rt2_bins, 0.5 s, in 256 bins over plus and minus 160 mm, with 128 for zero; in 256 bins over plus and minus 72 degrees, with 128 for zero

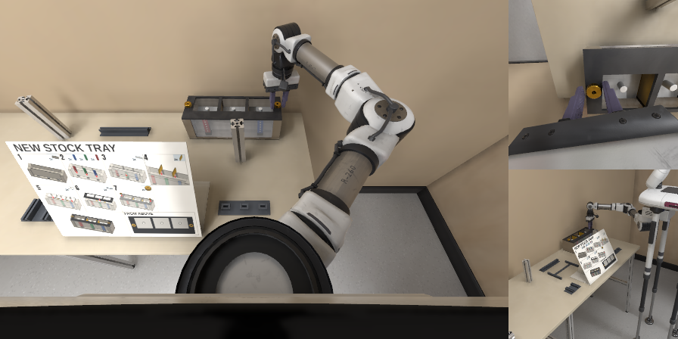R 841 -88 126, 0 1 -100, -19 98 1, 33. Base. Head 0 57. Camera 240 0 611, 54 0 -84, 0 -100 0

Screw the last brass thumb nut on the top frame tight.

0 128 128 128 128 128 129 254 128 128 128 128 128
